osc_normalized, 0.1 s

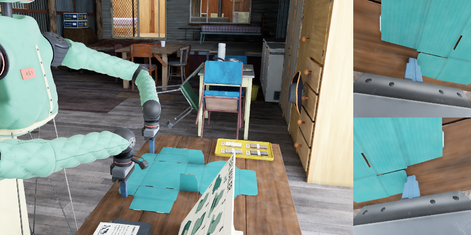R 591 -165 12, 0 -1 -100, 5 -100 1, 0. L 570 233 12, 0 0 -100, 5 -100 0, 0. Base. Camera 1018 -1161 646, -22 93 -30, 97 23 1

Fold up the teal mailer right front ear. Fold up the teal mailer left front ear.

[-0.001, 0.003, 0.015, 0.030, 0.004, -0.001, 1.00, 0.002, 0.000, -0.001, 0.000, 0.000, 0.000, 1.00, 0.000, 0.000, 0.000]
